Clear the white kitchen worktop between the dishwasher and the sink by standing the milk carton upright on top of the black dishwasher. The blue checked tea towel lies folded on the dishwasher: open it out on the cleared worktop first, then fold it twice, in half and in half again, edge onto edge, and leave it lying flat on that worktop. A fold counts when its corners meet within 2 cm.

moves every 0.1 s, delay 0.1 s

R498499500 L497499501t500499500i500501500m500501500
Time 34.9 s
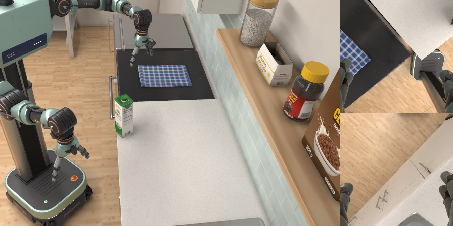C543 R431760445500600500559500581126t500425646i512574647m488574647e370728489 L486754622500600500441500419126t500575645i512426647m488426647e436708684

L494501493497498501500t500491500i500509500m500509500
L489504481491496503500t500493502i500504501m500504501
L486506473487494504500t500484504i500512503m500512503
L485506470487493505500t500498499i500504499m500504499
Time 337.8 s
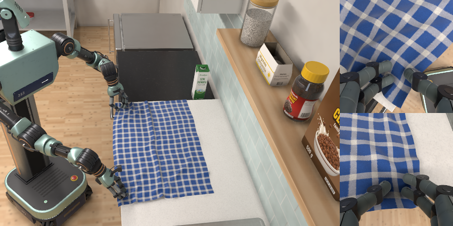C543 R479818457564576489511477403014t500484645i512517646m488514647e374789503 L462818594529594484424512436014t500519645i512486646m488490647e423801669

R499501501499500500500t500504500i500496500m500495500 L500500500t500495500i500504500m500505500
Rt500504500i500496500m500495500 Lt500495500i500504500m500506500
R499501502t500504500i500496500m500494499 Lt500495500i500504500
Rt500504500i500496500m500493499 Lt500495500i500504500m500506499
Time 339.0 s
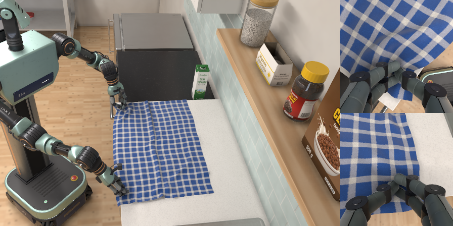C543 R479817458564576487511474404000t500495646i512505647m488504648e374789504 L462816594529594484424512436000t500505647i512497647m488498647e424800669

R498486500t500526484i500480489m500477488 L498487501t500470479i500526485m500526484
R499485500t500531478i500475485m500473483 L498486500i500524485
R499489500t500497501i500501501m500503500 L499489500t500475482i500520487m500521486
Rt500494502i500503502 Lt500509504i500490503m500489503
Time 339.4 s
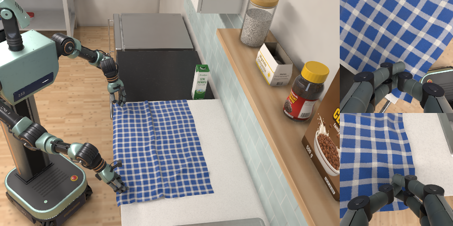C543 R479811458564576487511474404000t500501644i512501645m488499646e375788504 L462811594529594484424513436000t500496641i512506643m488507643e428797669

Rt500493502i500505502
Rt500494501m500505501
Li500491504m500491504
Rt500495501i500502500 Lm500491504
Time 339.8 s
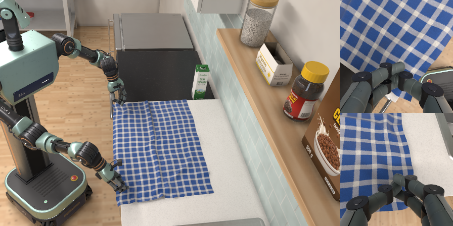C543 R479810458564576487511474404000t500499643i512503646m488501646e375788504 L462810594529594484424512436000t500496641i512504643m488504643e428797669

Rt500496501i500501500m500504501 Lt500511504i500491504
Rt500497501 Lm500491504
Li500491504
Rt500496501i500502501 Li500490504m500490504
Lt500511504
Rm500505502 Li500489505m500489505
Rt500495501i500503501 Lt500512504
Rm500506502 Li500488505m500488505
hold
Rt500495501
Rm500507502 Lt500511504
Ri500503501
Rt500495502i500503501
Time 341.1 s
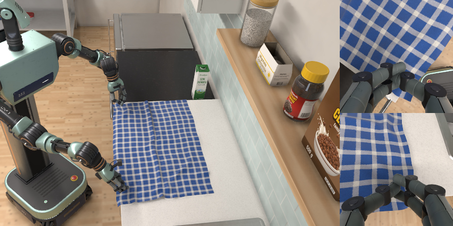C543 R479811458564576487511474404000t500497641i512503646m488500645e375788504 L462810594529594484424512436000t500497639i512505642m488506642e428797669

Rm500507503 Lt500511504
Rt500499500i500499500m500501501
Rt500513493i500489495m500489495 Lt500511503
Rt500495501i500502500m500502500
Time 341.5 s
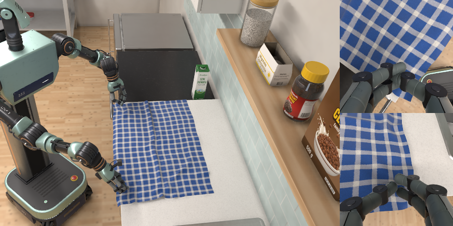C543 R479811458564576487511474404000t500493642i512505646m488507647e375788504 L462810594529594484424512436000t500498639i512506642m488506642e428797669

Rt500501498i500494497m500494497 Li500488506m500488506
Lt500510503
Rt500501499i500496498m500496498 L499499500500505500500t500512503i500485506m500485506
R498499499501500500500t500496502i500505501m500504501 L501499499500511502500t500514504i500484507m500484507
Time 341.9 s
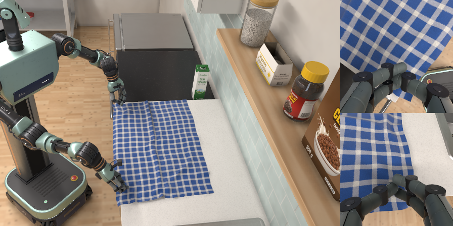C543 R479811458564576487511474404000t500494641i512502645m488503645e375788504 L462810594529594484424512436000t500499638i512507641m488507641e428797669

R498499499502500501500t500490503i500512502m500512502 L503499499500518504500t500523504i500475507m500475507
R498500499503499501500t500490503i500512502m500512502 L505500498499525505500t500525504i500472508m500472508
R498501498503499500500t500490503i500512502m500512502 L505501498499529505500t500523504i500471508m500475507
R498500498503499500500i500507501m500507501 L505500498499529505500t500523506i500471510m500475510
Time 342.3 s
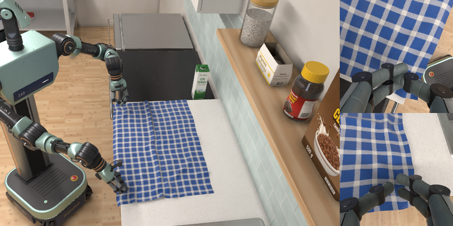C543 R479811458563577490512477403007t500486643i512510646m488511646e375786502 L464811593519596478409508459000t500502636i512508639m488508639e432784677

R498500498503499501500t500495501i500506500m500506500 L504500498499529505500t500516504i500480504m500479505
R498500498504500501500 L503500498499529504500t500515502i500484500m500481501
R498501498504500501500t500496501i500505500m500505500 L501501499499529502500t500513502i500486499m500483499
R498500499503499500500t500498500i500503500m500503500 L499501501499528501500t500508502i500491499m500489499
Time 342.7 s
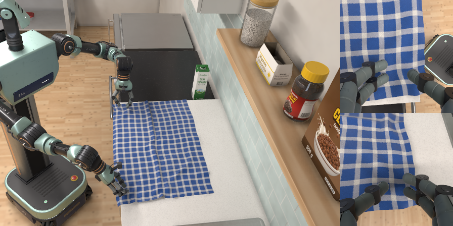C543 R479812457562578494513482403022t500480645i512518647m488518647e375784500 L466811592500596472400501503032t500527643i512477648m488478648e434784675

R497500499503499500500t500496500i500505500m500505500 L498501502499529501500
R497500499503499501500t500498500i500502500m500502500 L497501502499528500500t500499501
R498500498503499501500t500495501i500505500m500505500 L496501501497526499500
R498500498503499500500t500499501i500502500m500501500 L495502501496525499500m500501500
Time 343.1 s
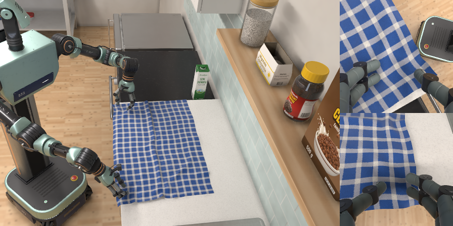C543 R479812457561579498515487402030t500476645i512523647m488523647e375783498 L465812592486595473410500544050t500535644i512468647m488468647e435790669

R498500499503499500500t500494500i500506500m500506500 L492501502494522498500i500501499m500501499
R498500499504500501500t500499500i500501500m500501500 L490500501490519497500t500499500
R497500499504500501500t500494500i500507500m500506500 L489501502489516497500
R497499499503499500500 L490502502490514497500
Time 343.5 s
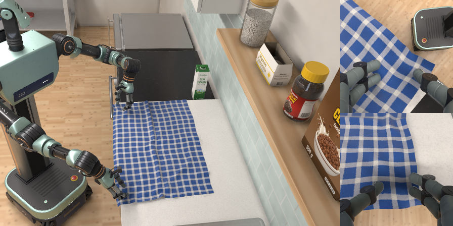C543 R479813456560580503516492402038t500472646i512527647m488527647e376780495 L463813592479593469431508572048t500534645i512469647m488469647e434786674

R497502498502499500500 L492504501492510498500t500499501
R498504498502499501500 L496507500496505499500
R499506499 L498507500
R499507500501500500500 L498506500
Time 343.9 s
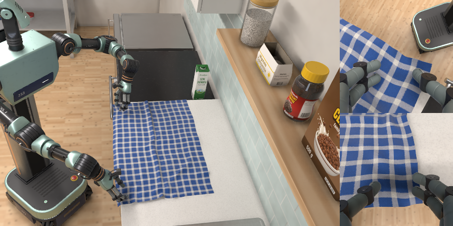C543 R478814456560580507517496402046t500468646i512532647m488531647e376777493 L460816593477590463443519580047t500533645i512469646m488469647e433776682

R498507501 L500503501
R497505500 L502501501
R498503500 L505501501
L508501502
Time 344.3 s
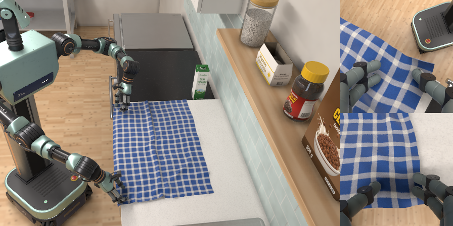C543 R478817456559580508517497402047t500468646i512532647m488531647e376777493 L460817593477590463443518580046t500532645i512469646m488469647e432778681

L510501502
Rm500501500 L510501502
L508501502
L506500502
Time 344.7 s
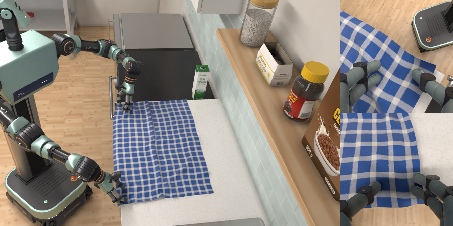C543 R478817456560580508517497401047t500468646i512532647m488531647e376778493 L464817593476590463443518580046t500532645i512469646m488469647e433781679

Rm500501500 L503499501
L499497501t500501500
Rm500502500 L494496503
Rm500502500 L489495505
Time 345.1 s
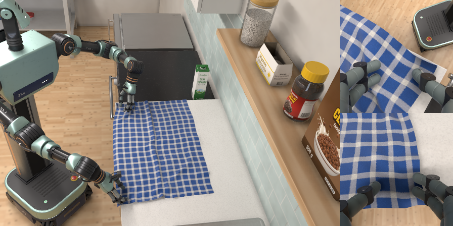C543 R478818456560580508517497401047t500468646i512532647m488531646e376778493 L466817594477590463443518580046t500532646i512469646m488469647e433781678

L487497505
L488500504
L491502502
L495503501t500499500
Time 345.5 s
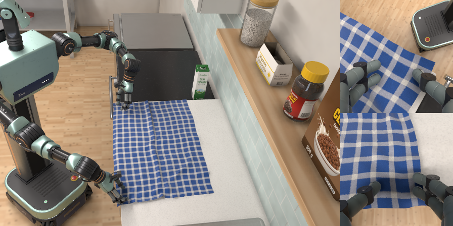C543 R478818456560580508517497402047t500468646i512532647m488532646e376778493 L461816596477590463443518580047t500533645i512469646m488469647e433767685

R499500501 L499502500
R499500502 L500501498
R499500505 L501501496
R499500507 L502501494
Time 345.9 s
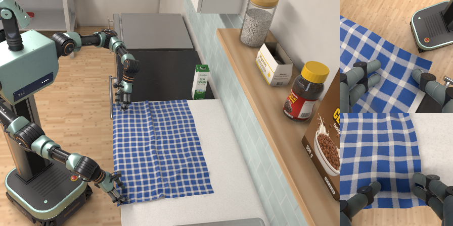C543 R478818456560580508517497402048t500468646i512532647m488533646e376778494 L460817596477590463443518580046t500532645i512469646m488469647e433769685

R499500508 L503501493
R498500508m500498501 L503501492
R498500507 L502501493
R499500505m500497500 L501500494
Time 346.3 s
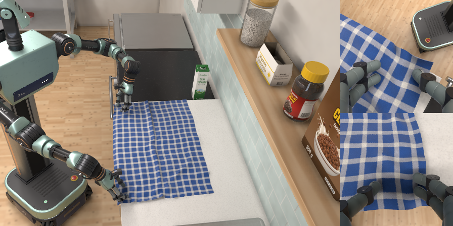C543 R478818460560580508517497402048t500468646i512532647m488534647e375781496 L462817593476590463443518580047t500532645i512469646m488469647e432781679

Rm500496500
hold
Rm500496500
hold
Rm500496499
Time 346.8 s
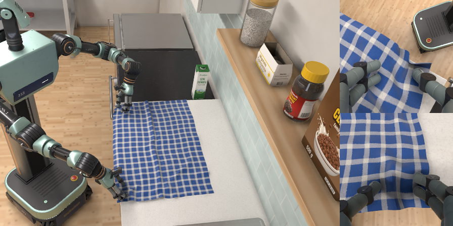C543 R478817461560580507517497402048t500468646i512532647m488533647e375782497 L462817591477590463443518580046t500532645i512469646m488469647e432784677

R499500501500500500500
R498501501496500499500 L500502499504500503500
R498502501492500498500t500504500i500496500m500495500 L500503498508500505500t500497500i500503500m500503500
R499501501493500498500t500506499i500494499m500495500 L500502498506500504500t500495500i500505500m500505500
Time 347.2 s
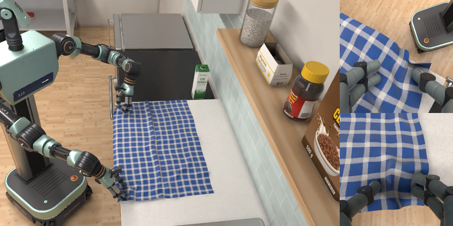C543 R478818461560580504517492402046t500468646i512532647m488530646e375783498 L462818591474590466442513581046t500531645i512469646m488469647e432788674

Rt500506500
R498501500498500500500t500506500i500494500m500496501 L498500500499500499500t500495500i500504500m500505500
R499500500498500500500t500505500m500496500 Lt500495500i500504500m500505500
R499501500498500500500t500505500i500496500m500495500 L498500500499500499500i500504500m500505500
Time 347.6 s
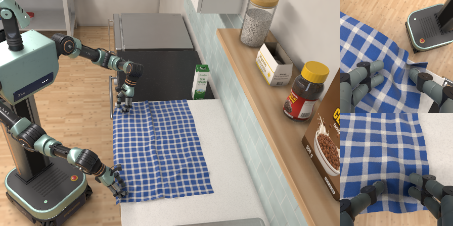C543 R478818462561579500517487402034t500474646i512526647m488525647e374787501 L462818592472591469442510581036t500527645i512474646m488474647e433793668

R499501499498500500500t500505500i500495500m500494500 L499500499499500499500t500496500i500504500m500505500
R498501499497500500500t500505500i500495500 L499500500498500499500t500496500i500504500m500505500
R499501500497500499500t500505500i500495500m500495500 L499500500498500498500t500496500i500504500m500505500
R499501500497500499500t500505500i500495500m500495500 L499500500498500498500t500496500i500504500m500505500
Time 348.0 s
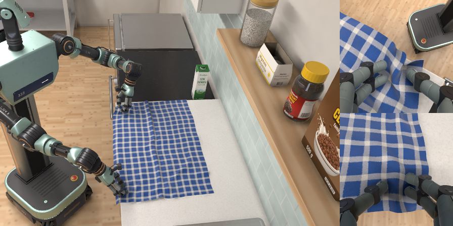C543 R478818462562579497517483403023t500479646i512520647m488519647e374788502 L462818592473591467442512581026t500522645i512479646m488480647e433792670

R499500500497500500500t500505500i500495500m500495500 L499500500497500498500t500496500i500504500m500505500
R499500500496501500500t500505500i500495500m500495500 L499500500497500498500t500496500i500504500m500505500
R498500500495501499500t500505500i500495500m500494500 L499500500497500498500t500496500i500504500m500505500
R498500500496500499500t500505500i500495500m500494500 L498500500t500496500i500504500m500505500
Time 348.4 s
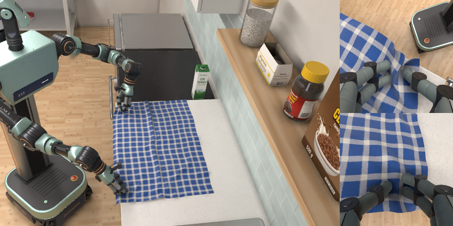C543 R478818462562578493516478404012t500485645i512515647m488514647e374789504 L462818592475590464443516580017t500518645i512483646m488486647e432787675

R499500500497500499500t500505500i500495500m500494500 L498500500499500499500t500496500i500504500m500505500
Rt500505500i500495500m500493499 Lt500496500i500504500m500505500
R499501501t500505500i500495500m500493499 Li500504500m500505500
Rt500505500i500495500m500493499 Lt500496501i500504501m500505500
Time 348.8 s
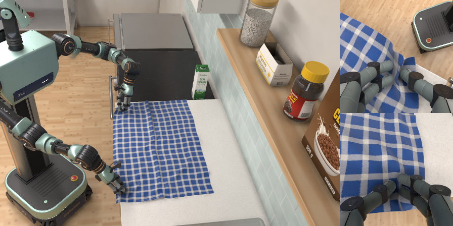C543 R478818462563577490516474405002t500491646i512509647m488510648e373791506 L462818591477590463443518580007t500513645i512488646m488490647e432784677

Rt500505500i500494500m500492499 L498500501t500496501i500504501m500506500
R499501501t500506500i500494500m500492499 L498500501t500496500i500505500m500506499
R499500501i500494499m500491498 L498499501t500494499i500506499m500507499
R499499501t500512494i500491496m500487495 L498498501t500494500i500507499m500508499
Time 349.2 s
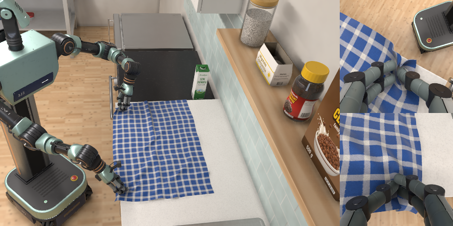C543 R478818462563577489516474405000t500495647i512504648m488508649e373791506 L462818591477590463443519580000t500510646i512492647m488493648e432784677

R499498501t500524485i500481490m500477488 L499497501
R499496501t500533476i500474484m500469482 L499495500t500499499i500507499
R498493500 L498493500t500487494i500511496m500512495
R498489499t500527483i500481489m500474486 L498490500t500476487i500518491m500520490
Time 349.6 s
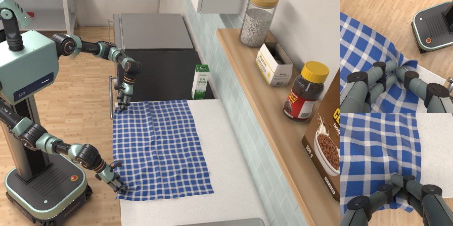C543 R478817462563577490516474405000t500498645i512499645m488506648e374791506 L462816592476590463443518580000t500510647i512494648m488495649e433783677

R498488499t500518489i500489493m500479489 L498488501t500467480i500525486m500526485
R499486500t500512494i500494497m500483492 L498487501t500466479i500526485m500527484
R499486500 L499487500t500466478m500528483
R498491500 L499491500i500526484
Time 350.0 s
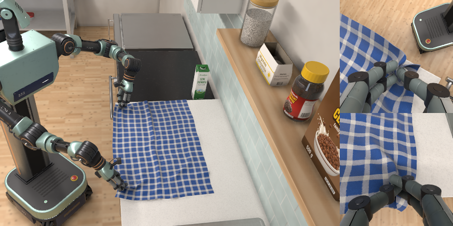C543 R478812462563577490516474405000t500500644i512498645m488507649e374790506 L462812592476590463443518580000t500509647i512494648m488495648e434780678

R498496500m500483492 Lt500466477i500527484
Lt500465477m500529483
hold
L498499501
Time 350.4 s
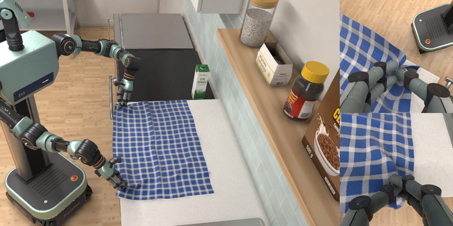C543 R478810462563577490516474405000t500500644i512498645m488507649e375789506 L462810592476590463443518580000t500509647i512495648m488495648e435780678

hold
R499498499501499500500 L499498501500499500500
R499495499503499499500 L500494501500498502500
R499490498506499498500 L502490501501496505500
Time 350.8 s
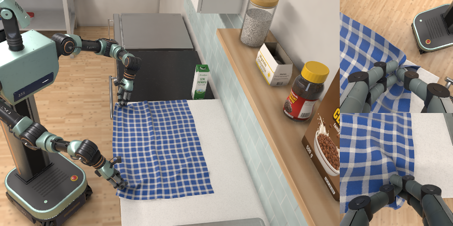C543 R478810462563577491517476404000t500500644i512498645m488507649e375789505 L462810592476590463442518579000t500509647i512495648m488495648e435779678

R500483497510498497500 L505484502502493508500
R499478496513498497500 L507479503502490511500
R497475497514498496500 L509477504502489511500
R494474498512497496500 L510476505501489510500
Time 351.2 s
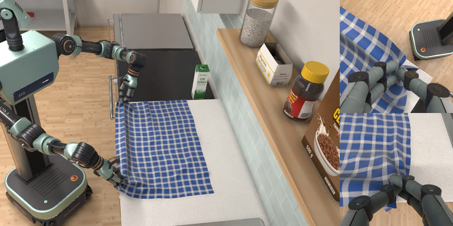C543 R478803461566575505518490402000t500500644i512498645m488507649e375784499 L465802593469587461431507572000t500509647i512495648m488495648e437780675

R489475500508498496500 L510477505500490507500i500527484
R485476501504499497500t500513492i500491495m500482491 L509478505499492504500
R482477502502500497500t500513493 L509478505498492503500
R481477502501500497500t500516491i500489494m500480490 L510479505498492502500
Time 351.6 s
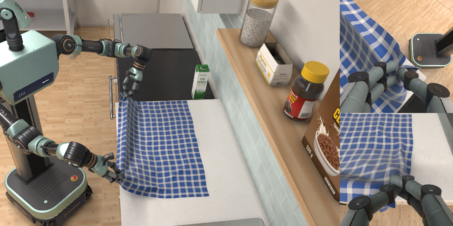C543 R474792462570570514520499402000t500500644i512498645m488507649e373783494 L470793594466583456421500562000t500509647i512495648m488496648e440777674

R481479502501500498500t500519488i500487492m500478488 L509480504498492501500
R483481502501499498500t500522486i500484491m500475486 L508482504498493501500
R487487501t500524483i500482489m500473484 L505486503499495501500
R492491501501500499500t500522486i500485491m500475486 L503491502499497500500
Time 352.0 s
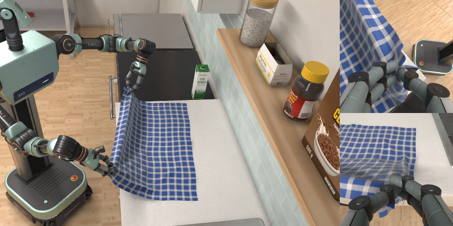C543 R467784463572568515520500402000t500500644i512497644m488507649e370787493 L475785596470581450415500552000t500509647i512495648m488495648e441770676

R496495500t500516490i500490494m500480489 L500496501499498500500
Rt500512494i500493497m500483492
L498499500
Rt500512493i500492496
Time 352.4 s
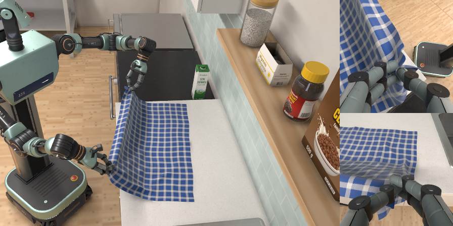C543 R466782463573567515520500402000t500500644i512498645m488507649e369787492 L476783596471581449413500550000t500509647i512495648m488495648e441768678

hold
hold
hold
L497499501
hold
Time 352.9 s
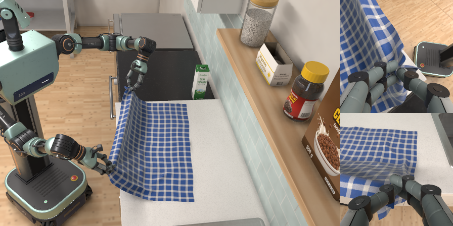C543 R466782463573567515520500402000t500500644i512498645m488507649e369787492 L476783596471581449413500550000t500509647i512495648m488496648e441768677

hold
R499495501500499499500 L499495501498500501500
R500490502500498499500 L501490503496500502500
R500483503500497499500 L503483505493499504500
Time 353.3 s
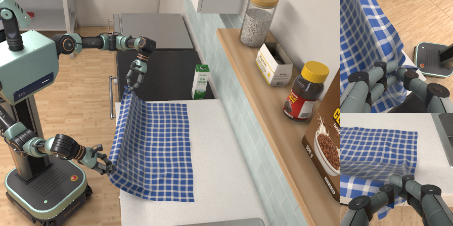C543 R466781463573567516521500402000t500500644i512498645m488507649e369787492 L476783596470580448413500550000t500509647i512495648m488495648e441767678

R500477505500497499500 L505476506490498506500
R501470506500496499500 L507470507487498507500
R502467507501495499500 L508466508485498507500
R500466507501495498500 L509465508486497506500
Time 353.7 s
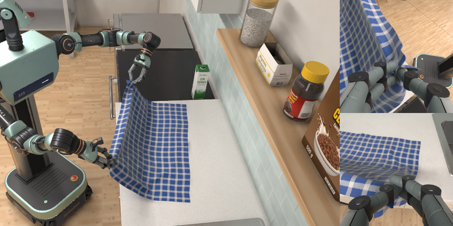C543 R467772465573566519525500403000t500500644i512498645m488507649e372781491 L479773598465569436412500548000t500509647i512495648m488495648e440762681

R497466507501495497500 L507466508487497505500
R493466508501496496500 L505466509490497502500
R490467510502498495500 L505467510493497499500
R486466511502499494500 L504466510495496496500
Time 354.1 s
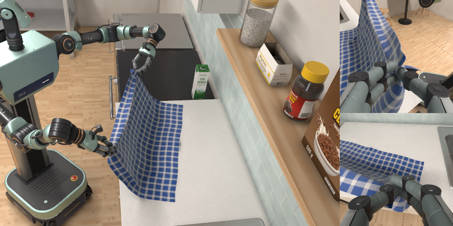C543 R467757469574563525532500405000t500500644i512498645m488507649e375773488 L483758601464553423410503544000t500509647i512495648m488496648e439755683

R485466511502499494500 L503466510497496494500
R484467511502499494500 L502467511497496494500
R484468510502500494500 L502468511497496494500
R486471510502500495500 L501470509497496495500e501498499
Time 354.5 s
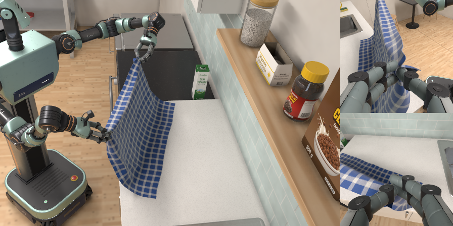C543 R461743474579555528533500406000t500500644i512498645m488507649e374772487 L486743606472550418408512538000t500508647i512495648m488496648e438747686

R488472510502499497500 L500472508496497497500
R490475509501499498500 L500476507495497499500
R490476509 L500477506495497500500
R490477509 L498478506495498501500
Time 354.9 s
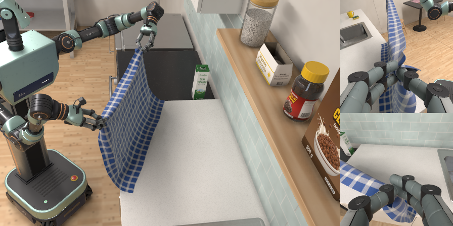C543 R457731478581550529534500406000t500500644i512498645m488507649e375768486 L488731609479547414407518533000t500508647i512495648m488496648e438746686

R491477509 L497478506495498501500
R491477508 L497478505495498501500
R491478508 L497479505495498501500
R492480507 L498481504496498501500
